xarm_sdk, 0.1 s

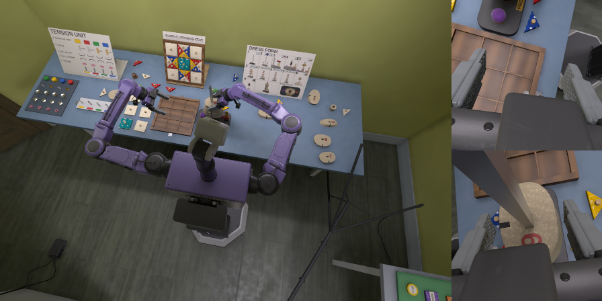R 534 98 204, 0 71 -71, 100 0 -1, 81. L 442 346 249, 7 -70 -71, -100 -10 0, 89. Base. Camera -174 -116 1331, 35 7 -93, 18 -98 -1
right.set_servo_cartesian([534.3, 98.2, 203.6, -179.4, -44.9, 89.4])
right.set_gripper_position(728)
left.set_servo_cartesian([442.1, 346.4, 249.2, -179.7, -44.7, -84.5])
left.set_gripper_position(805)
base.move(0.0, 0.0, 0.0)

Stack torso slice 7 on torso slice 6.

right.set_servo_cartesian([534.3, 52.2, 227.4, -179.5, -45.0, 89.4])
left.set_servo_cartesian([439.0, 308.5, 271.3, -180.5, -42.3, -75.0])
left.set_gripper_position(850)
